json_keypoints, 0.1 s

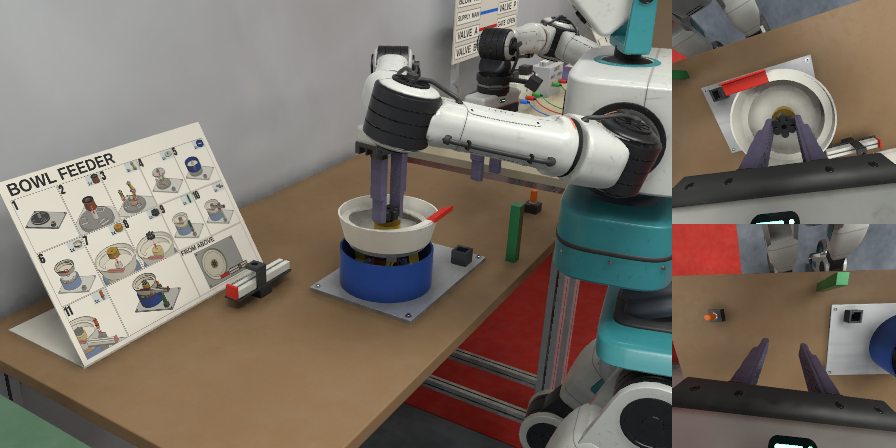R 320 -180 138, 0 0 -100, 34 94 0, 55. L 419 131 144, 0 0 -100, 30 95 0, 37. Base. Camera -4 1279 640, 38 -84 -39, -91 -42 0
{"right": {"points": [320.0, -179.6, 258.1, 307.2, -214.9, 138.2, 332.6, -144.8, 138.0]}, "left": {"points": [418.8, 130.9, 264.4, 427.5, 158.4, 144.5, 410.3, 104.2, 144.3]}, "base": [0.0, 0.0, 0.000]}

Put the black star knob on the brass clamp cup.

{"right": {"points": [319.8, -179.6, 258.1, 307.0, -214.9, 138.2, 332.4, -144.8, 138.0]}, "left": {"points": [419.9, 132.2, 264.4, 425.7, 139.7, 144.4, 411.6, 124.9, 144.5]}, "base": [0.1, 0.0, 0.000]}
